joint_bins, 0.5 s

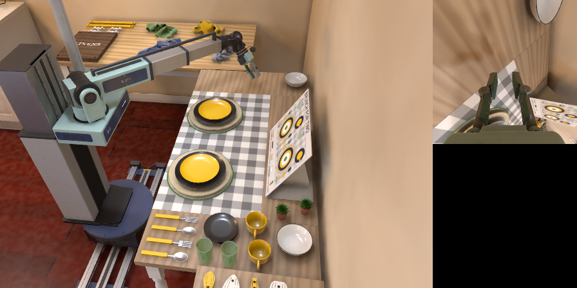R joints -44 87 185 188 -36 -76 -18, 776 512 90, 54 -27 -80, 74 -31 60, 28. Torso joints 599. Camera 855 -1214 1181, -13 72 -68, 99 14 -4

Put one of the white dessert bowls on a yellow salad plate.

140 131 169 169 158 138 89 75 128
